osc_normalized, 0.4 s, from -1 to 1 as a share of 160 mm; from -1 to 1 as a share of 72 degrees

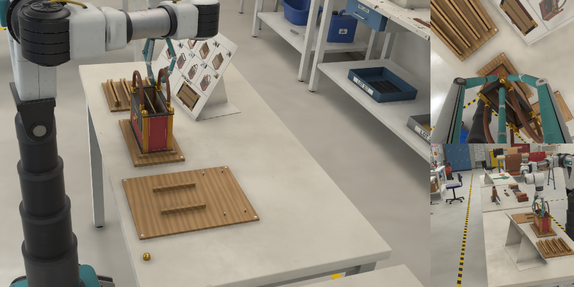R 420 219 169, -3 -6 -100, 28 -96 5, 29, tips 0 -20 200, 18 10 200, -18 10 199. Base. Camera -138 -1256 909, 41 75 -53, 90 -43 8

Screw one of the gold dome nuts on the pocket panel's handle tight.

[0.000, -0.001, -0.051, 0.000, 0.000, 0.006, 0.67, 0.000, 0.000, 0.000, 0.000, 0.000, 0.000, 0.000, 0.000, 0.000, 0.000, 0.000, 0.000]
